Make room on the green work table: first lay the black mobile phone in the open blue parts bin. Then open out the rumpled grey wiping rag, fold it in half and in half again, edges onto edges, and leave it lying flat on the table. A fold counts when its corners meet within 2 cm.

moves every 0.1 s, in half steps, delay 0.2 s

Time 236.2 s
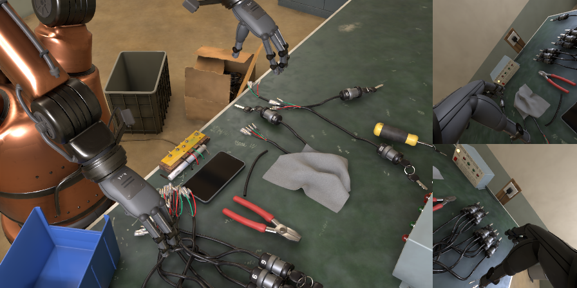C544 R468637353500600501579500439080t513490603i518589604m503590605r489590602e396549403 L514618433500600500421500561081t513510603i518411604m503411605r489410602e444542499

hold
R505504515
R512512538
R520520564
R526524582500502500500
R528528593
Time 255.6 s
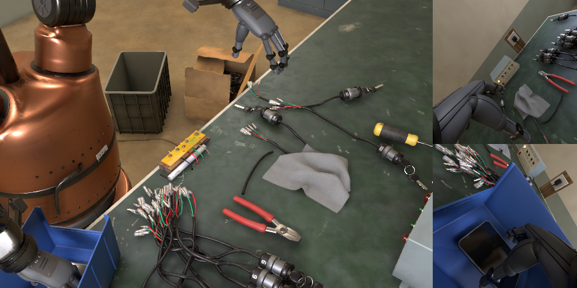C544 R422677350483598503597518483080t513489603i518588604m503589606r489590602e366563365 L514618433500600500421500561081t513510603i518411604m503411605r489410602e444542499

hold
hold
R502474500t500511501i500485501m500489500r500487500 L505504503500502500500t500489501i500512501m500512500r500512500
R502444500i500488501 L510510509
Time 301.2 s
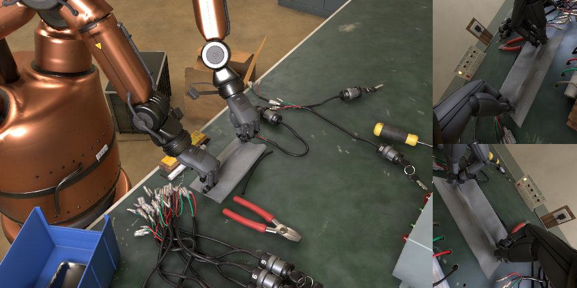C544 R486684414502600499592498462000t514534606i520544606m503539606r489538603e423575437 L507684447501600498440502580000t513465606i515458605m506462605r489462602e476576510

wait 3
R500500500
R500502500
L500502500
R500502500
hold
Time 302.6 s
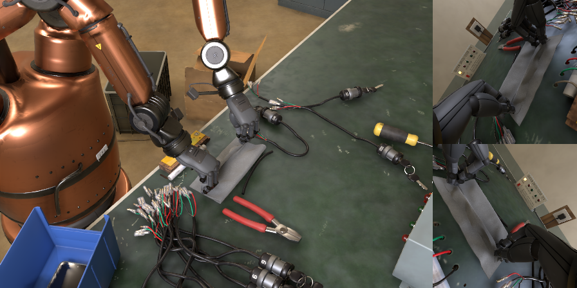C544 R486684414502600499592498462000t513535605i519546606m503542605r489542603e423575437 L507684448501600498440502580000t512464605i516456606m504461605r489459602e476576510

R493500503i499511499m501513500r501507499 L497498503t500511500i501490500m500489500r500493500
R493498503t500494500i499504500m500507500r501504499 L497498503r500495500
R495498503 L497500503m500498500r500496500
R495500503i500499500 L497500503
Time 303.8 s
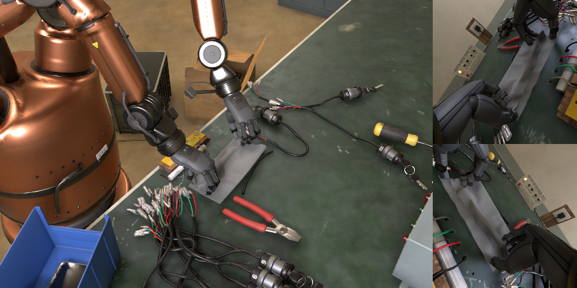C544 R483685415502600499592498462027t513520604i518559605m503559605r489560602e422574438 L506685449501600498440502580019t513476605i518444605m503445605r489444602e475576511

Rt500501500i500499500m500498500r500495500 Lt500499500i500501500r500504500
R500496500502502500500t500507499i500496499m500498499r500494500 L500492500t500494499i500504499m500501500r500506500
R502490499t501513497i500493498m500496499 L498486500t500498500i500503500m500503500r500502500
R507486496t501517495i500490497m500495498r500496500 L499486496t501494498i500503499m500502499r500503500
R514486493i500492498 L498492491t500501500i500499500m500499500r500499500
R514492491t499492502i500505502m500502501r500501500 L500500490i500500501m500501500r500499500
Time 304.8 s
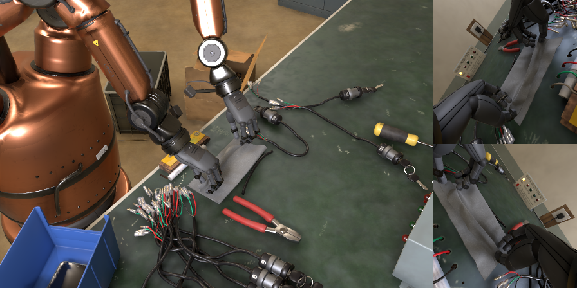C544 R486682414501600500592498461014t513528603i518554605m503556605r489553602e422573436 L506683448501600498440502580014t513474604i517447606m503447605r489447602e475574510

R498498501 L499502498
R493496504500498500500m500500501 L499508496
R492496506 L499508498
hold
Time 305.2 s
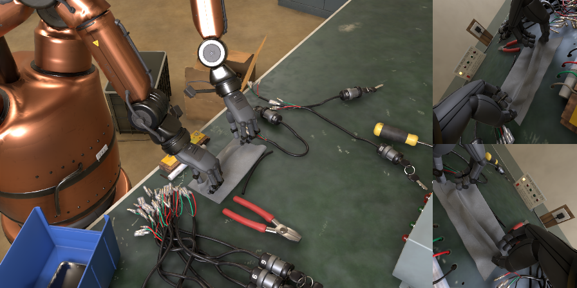C544 R485682414501600500592498461019t512523605i518555605m503555605r489556602e422573436 L506683447501600498440502580014t513474604i517447606m503448605r489447602e475575510

L500500500
R500498500
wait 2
Rt500506500i500495500m500494500r500494500 Lt500496500i500507499m500504500r500505500
hold
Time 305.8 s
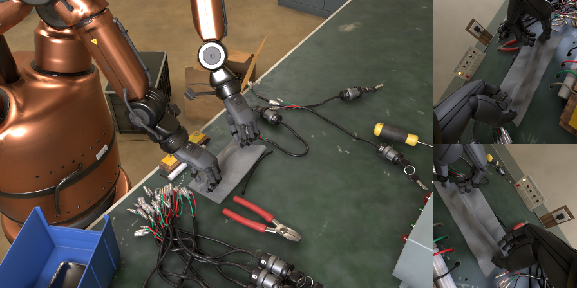C544 R485682415501600500592498462020t512523605i518555605m503555606r489556602e422572436 L506684447501600498440502580014t513474604i517447606m503448605r489447602e476576509

Ri500495500m500494500r500494500 Lm500505500r500506500
Rt500505500i500495500m500494500r500494500 Lt500496500i500505500m500505500r500506500
Rt500505500i500495500m500494500r500494500 Lm500505500r500506500
Rt500505500i500495500m500494499r500494500 Lt500497500i500504500m500505500r500506500
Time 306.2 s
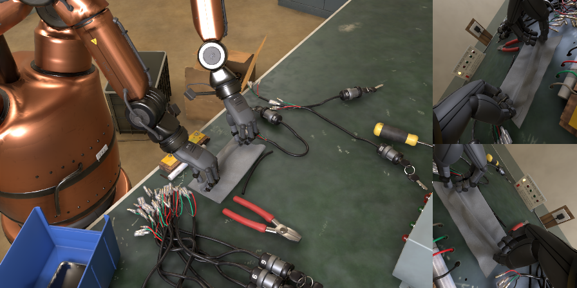C544 R485682415501600500592498462008t512529605i518550605m503549606r489550603e422572436 L506684447501600498440502580004t513470604i518454605m503453605r489453602e476575509

Rt500505500i500494500m500493499r500494499 Lt500496500i500505499m500505500r500506500
Rt500505500i500495500m500494500r500494499 Lt500496500m500505500
Rt500506500i500494499m500495500r500494500 Lt500496500i500504499m500505500
Rt500508499i500493498 Lt500495500
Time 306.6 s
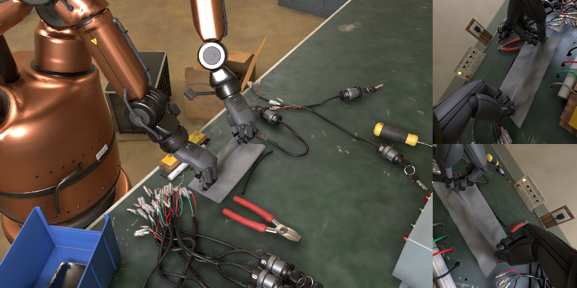C544 R485682415501600500592498462000t513533605i518545606m503542606r489542602e422572436 L506684447501600498440502580000t513467605i518458605m503459605r489460603e476575509

Rt500509497i499494498m501496498 Lt500494500i500504499
Rt501516495i499490497m501494497 Lt500493499
Rt502523491i498486494m501492496 Lt501492497i499503499m500503499
Rt502525491i498486494m501492496 Lt502484495i498509497m501505498
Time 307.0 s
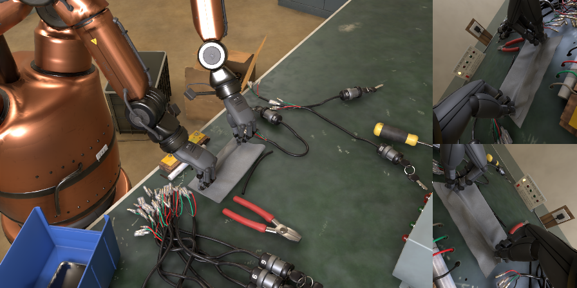C544 R485682415501600500592498462000t513533606i518544606m503541606r489538603e422572436 L506684447501600498440502580000t512466606i518458605m503461606r489461603e476575509

Lt502478492i498512495m501506497
Lm501505497
Lt503480492
hold
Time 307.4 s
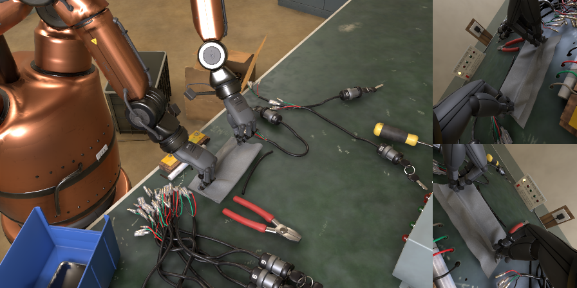C544 R485682415501600500592498462000t513538605i523541605m502539606r489538603e422572436 L506684447501600498440502580000t512462605i517457606m504463605r489461603e476575509

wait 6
R498494500 L498492501
R496490501 L497484503
R491490504 L494484507
R486494507 L492490508
R486498509 L494494509
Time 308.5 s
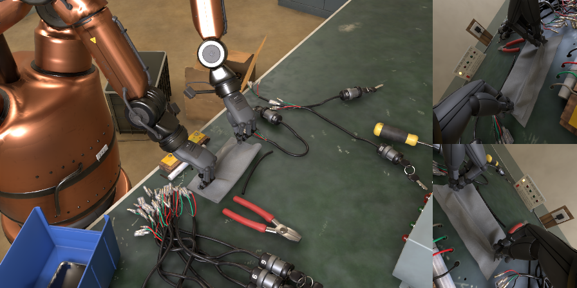C544 R484680415502600500592498462000t513538605i523541605m502539606r489538603e421571437 L505682447501600498440502580000t512462605i517457606m504463605r489461603e474573510

R486500507 L494498507
R491500504 Lt501501500i501501500m499496500r500497500
hold
hold
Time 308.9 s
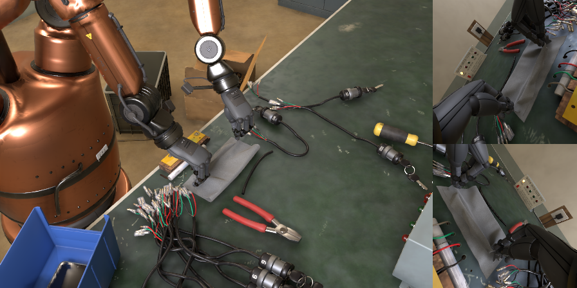C544 R481680416501600500592498462000t513538605i523541605m502539606r489538603e420570438 L504681449501600498440502580000t512462605i517457606m504462605r489461603e474573511

Lt500500499
hold
hold
Lt500499499
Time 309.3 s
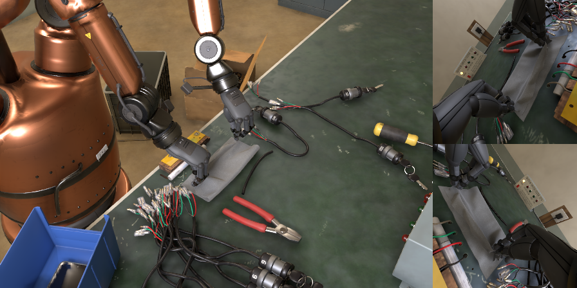C544 R481680417501600500592498462000t513538605i523541605m502539606r489538603e420570438 L504681449501600498440502580000t512464605i518456606m503460605r489458603e474573511

Lt500497499i500503499
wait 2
Lt500496499m501500500
hold
Lt500497499
hold
Lm499500500
hold
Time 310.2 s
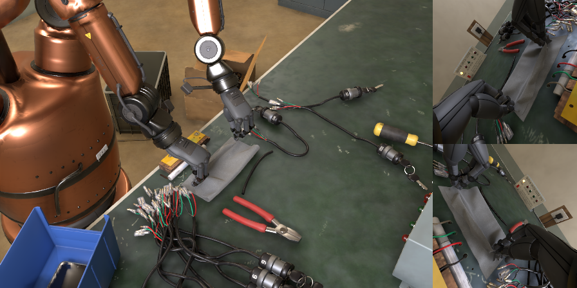C544 R481680416501600500592498462000t513538605i523541605m502539606r489538603e420570438 L504681449501600498440502580000t512464604i519457606m504459605r489458603e474573511

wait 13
R498496500 L499498498t500498499
R500494500 L497496493t500501499i500499500m500497500r500497500
R500490500 L498496491t500509500i501492501m500492501r500493500
R500488500 L498498489t500515500i500490500m500488501r500483501
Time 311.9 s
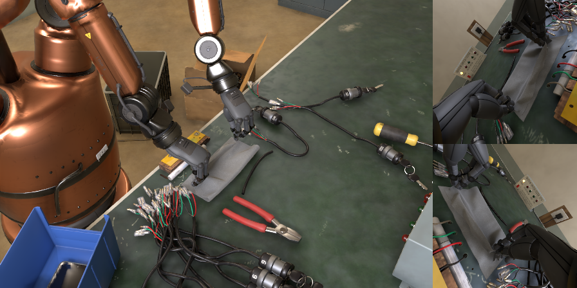C544 R481680416501600500592498462000t513538605i523541605m502539606r489538603e420569438 L504681449501600498440502580000t512464604i519457606m503459605r489458603e474572511

R500488498 L498502489t500515500i500485500m500486500r500487500
R500488498 L496506491t500510500i499490499r500491499
R500488498 L497512495
R500488500 L499516498r500498500
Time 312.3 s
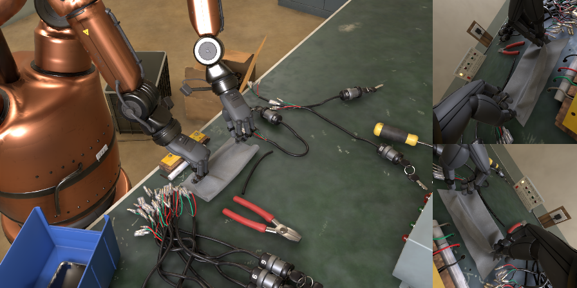C544 R481677416502600500592498462000t513538605i523541605m502539606r489538603e419568438 L504681447501600498440502580019t512477604i519445606m503446605r489444603e474573509

R500490500 L500516500t501500500i499500500
R500494500 L500512500
R496498501
R489500504
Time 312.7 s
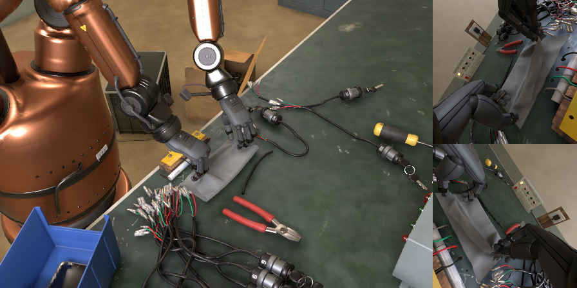C544 R481675416502600500592498462000t513538605i523541605m502539606r489538603e418566438 L503685446501600498440502580025t512480604i518442605m503443605r489442602e476576508

R484500507 L500500502
R484500509
R484502507
R487500505
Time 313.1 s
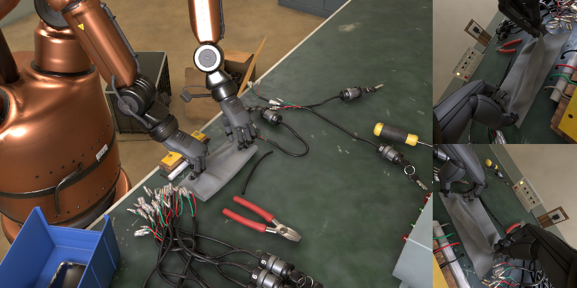C544 R479675417502600500592498462000t513538605i523541605m502539606r489538603e417565439 L503685446501600498440502580025t513479604i517442605m503443605r489442603e476576509

R491500502 Lt500500501
hold
hold
Lt499500500
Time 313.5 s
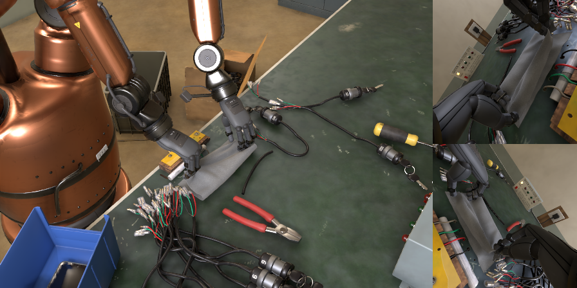C544 R477676418502600500592498462000t513538605i523541605m502539606r489538603e416565439 L503685446501600498440502580024t513479604i517442605m503442605r489442603e476576509

hold
hold
R500502500506500508500
R500506500512500517500
R500510498517500524500
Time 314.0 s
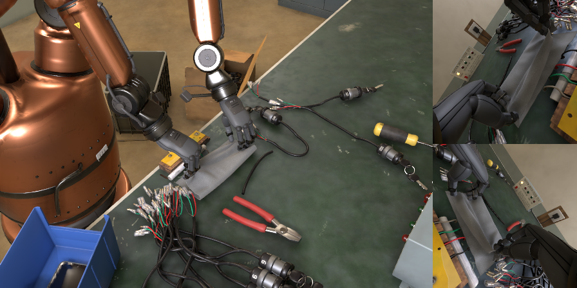C544 R477676418499600501592501462000t513538605i523541605m502539606r489538603e416565438 L503685446501600498440502580024t513479605i517442605m503442605r489442603e476576509

R500510498520500527500
R501510496522500528500
R501510496524500530500
R500510498524500530500
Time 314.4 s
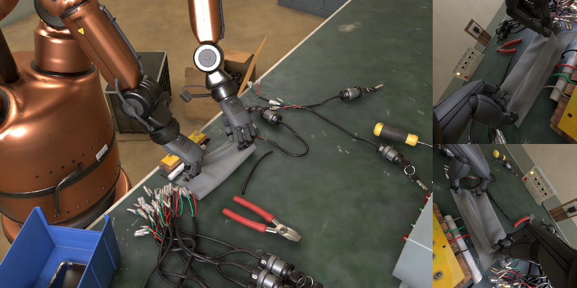C544 R476678418483598513590521463000t513538605i523541605m502539606r489538603e418566426 L503685446501600499440502580024t512479605i517442605m503442605r489442603e476576509

R500510498522500528500
R500510498521500525500 Lt500501500
R500510498519500525500
R498508500516500520500
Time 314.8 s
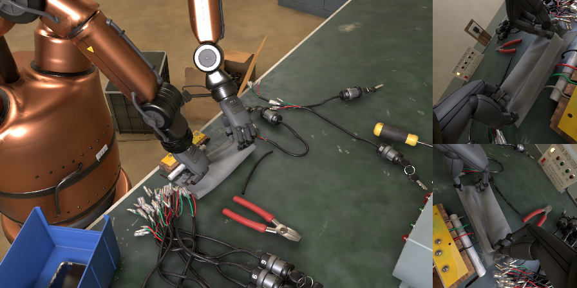C544 R476680418462588529583546468000t513539605i523541605m502539606r489538603e421573416 L503685446501600499440502580024t512479605i517442605m503442605r489442603e476576509

R498506500511500513500
hold
R500502500
hold
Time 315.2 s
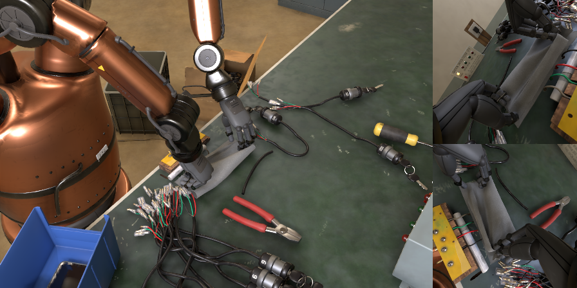C544 R475681418451579537576559474000t513539605i523541605m502539606r489538603e423578412 L503685446501600499440502580024t513479605i517442605m503443605r489442603e476576509

hold
R500502498
R500506498
R502506499
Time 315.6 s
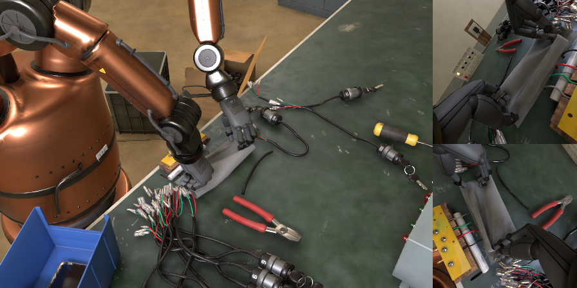C544 R475681418451579537576559474000t513539605i523541605m502539606r489538603e423578412 L503685446501600499440502580024t513479604i517442605m503443605r489442603e476576509

R502506499
hold
hold
hold
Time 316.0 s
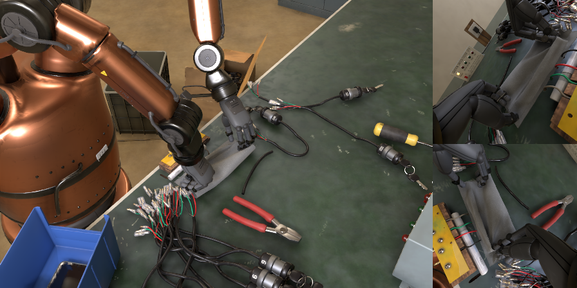C544 R476683418452579537576559474000t513539605i523541605m502539606r489538602e424579412 L503685446501600499440502580024t513479604i517442605m503442605r489442603e476576509

R500498500
R500496498t501514494i494492496m502497497r500503500
R503490497t500500498i495501499m501505499r500507500
R505482495t500490500i496510500m501513501r500514500
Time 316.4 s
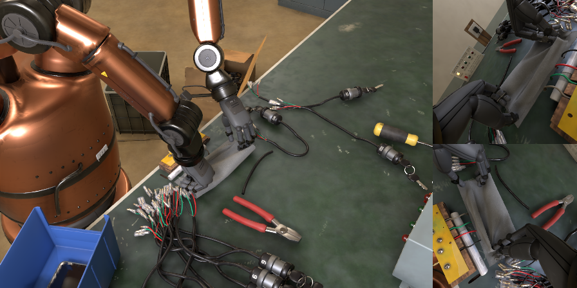C544 R476683418452579537576559474000t513539605i523541605m502539606r489538602e424579412 L503685446501600499440502580024t513479604i517442605m503442605r489442603e476576509

R509476496500498498500t500486500i498512500m500510500r500513500
R511472498499496494500t500482500i499510499m500511500r500510500
R510474500497492487500t500490500i499506500m501506499r500506500
R508478502494488482500t500496500i499501500m501503499
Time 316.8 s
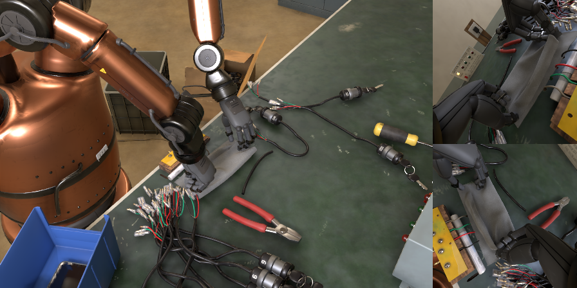C544 R477679417452580537577558475007t513531604i518552605m503550606r489551602e423577412 L503685446501600499440502580024t513479604i517442605m503442605r489442603e476576509

R508480502492486480500r500501500
R507478504495484478500t500501500i500498500
R507480504494486480500t500501500
R506484501496488483500
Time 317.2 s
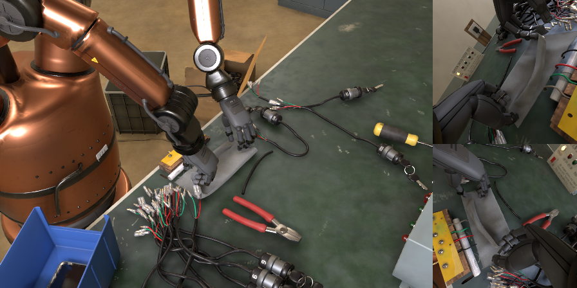C544 R480674417462588528588544481017t513524604i517554605m504554605r489554602e419571411 L503685446501600499440502580024t513479604i517442605m503443605r489442603e476576509

R505488503497490487500 L500500500t501500500
R504490501498494491500
R501494502
R500498500499500498500
